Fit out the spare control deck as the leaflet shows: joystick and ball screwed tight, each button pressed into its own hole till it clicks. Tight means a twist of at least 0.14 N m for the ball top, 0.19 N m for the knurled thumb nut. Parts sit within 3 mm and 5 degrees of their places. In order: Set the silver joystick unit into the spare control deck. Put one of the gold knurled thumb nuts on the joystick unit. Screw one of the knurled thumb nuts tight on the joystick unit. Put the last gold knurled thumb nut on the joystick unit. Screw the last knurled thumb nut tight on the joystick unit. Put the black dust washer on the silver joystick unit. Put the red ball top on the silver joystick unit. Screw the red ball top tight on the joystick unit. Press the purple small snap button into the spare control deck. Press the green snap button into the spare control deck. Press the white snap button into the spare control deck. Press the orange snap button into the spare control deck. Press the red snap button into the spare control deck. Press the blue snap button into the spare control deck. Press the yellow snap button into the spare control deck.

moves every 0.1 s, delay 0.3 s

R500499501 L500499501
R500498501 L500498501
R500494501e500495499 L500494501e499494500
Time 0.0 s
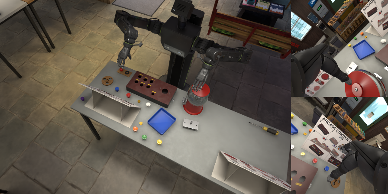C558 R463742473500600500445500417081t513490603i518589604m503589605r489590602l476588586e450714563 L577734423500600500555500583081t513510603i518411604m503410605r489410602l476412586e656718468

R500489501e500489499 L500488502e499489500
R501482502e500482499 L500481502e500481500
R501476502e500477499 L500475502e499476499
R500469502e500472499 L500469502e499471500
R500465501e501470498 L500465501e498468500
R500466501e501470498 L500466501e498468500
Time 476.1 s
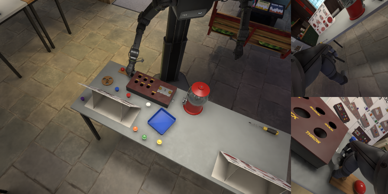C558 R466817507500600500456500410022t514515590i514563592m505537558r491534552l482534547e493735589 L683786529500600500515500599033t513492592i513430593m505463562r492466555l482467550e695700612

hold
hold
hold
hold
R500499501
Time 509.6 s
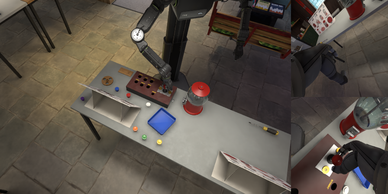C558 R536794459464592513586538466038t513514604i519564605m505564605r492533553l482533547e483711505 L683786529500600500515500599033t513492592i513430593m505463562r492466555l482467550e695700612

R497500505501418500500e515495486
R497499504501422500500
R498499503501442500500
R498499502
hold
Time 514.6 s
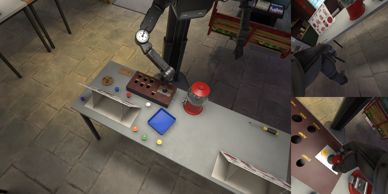C558 R536794460485593466539538584031t513517605i520561605m505561605r492534555l482533550e490708498 L683786529500600500515500599033t513492592i513430593m505463562r492466555l482467550e695700612

R502500496500580499500t502512497l501500498
R501499496500581499500t503513497i499494499m500493499r500500498l501501498
R500499496499582499500i500493499r500500498
R499499496499581499500m500494499r500500498l500500498
R498499496499582499500t502511498i499494499m500495498r500500498l500500498
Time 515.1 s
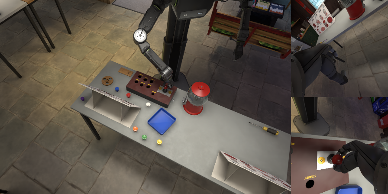C558 R536794459463592490589538525028t512520604i519560605m505560605r492534552l482533547e487709501 L683786529500600500515500599033t513492592i513430593m505463562r492466555l482467550e695700612

R497499496499582499500t502510498i499496499m500496498r500500498
R497499497499582499500t502508499i499497500m500497499r500500498l500500498e494507510
R496499498499581499500t502507499r500501499l500501499
R495499498499582500500
R495499499499582500500t502507499i500498499m500498499
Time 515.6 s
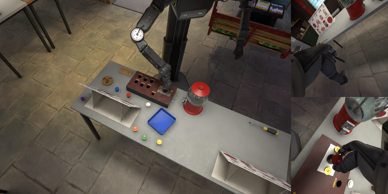C558 R536794459473592527564538434028t513519604i520560605m505559605r492534549l482534545e482710506 L683786529500600500515500599033t513492592i513430593m505463562r492466555l482467550e695700612

R495499500499582500500t502505499l500500501
R495498501499578500500i500499500m500499500r500500501e509515505
R496498501499558501500i500499500r500500502l500499502
Rt503509498i500497499m500497499
R499499500499515501500r499500500l501500500
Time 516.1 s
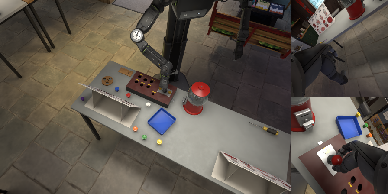C558 R535794459512592536473538412029t512518605i520560605m505559605r492535549l482534544e482715509 L683786529500600500515500599033t513492592i513430593m505463562r492466555l482467550e695700612

R499499500l500501499
Rt504511498i499497500r500501498
Rt504514498i499496500m499496499l500501499
Rt504515497r500501498l500500498
Rt503511498i500497499m500497499l500500499
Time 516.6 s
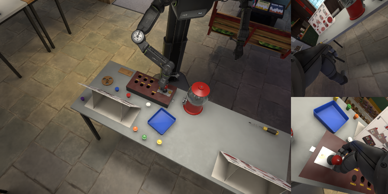C558 R535794459524593528440537429029t512517604i520559605m505559605r491535550l482534545e484718510 L683786529500600500515500599033t513492592i513430593m505463562r492466555l482467550e695700612

R499499499500497500500t501503500i500499500m501499500r500499500
R499499499500492500500t500499500i500501500m501501500l500500501
R501500499500472500500t500498500m500502500r500500501
R503500499501450500500t500498500i500502500m500502500
R504500500500432500500t500498500i500503500m500503500
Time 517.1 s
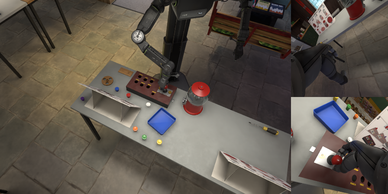C558 R535794459524593528440537429030t512517605i520560605m505559605r492535548l482535544e484718510 L683786529500600500515500599033t513492592i513430593m505463562r492466555l482467550e695700612

R504499501500423500500i500503500m500503500e493483492
R504499501500420500500m500503500r500500502l500500501
R503499502500419500500
R503499503500419500500i500501500r500498503l501498503
R503499503499418499500r500498503l501499503
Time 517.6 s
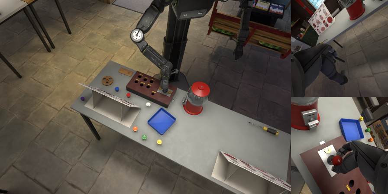C558 R536794459499593538501538407037t512514605i520563605m505563605r492535549l481535544e482715509 L683786529500600500515500599033t513492592i513430593m505463562r492466555l482467550e695700612

R502499504499418499500r500499504
R501499504500418499500l500500502
R500499505500419500500r500500502
R500499505500419500500
R499499505500419499500l500500501e514496486
